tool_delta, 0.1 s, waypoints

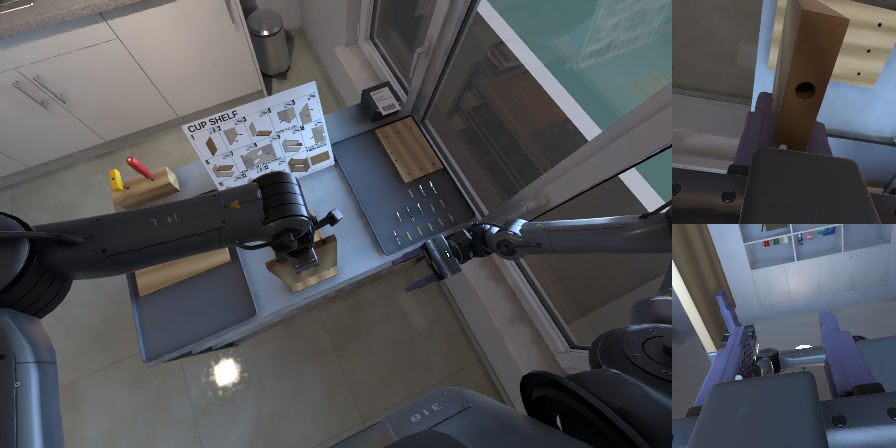R 161 682 110, -91 0 -40, 40 0 -91, 57. L -75 653 147, 1 100 0, -40 0 92, 20. Base. Camera 963, 0 94 33, 100 0 0

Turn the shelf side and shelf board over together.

R504497500500501500519 L500500499500500500480 B500500500
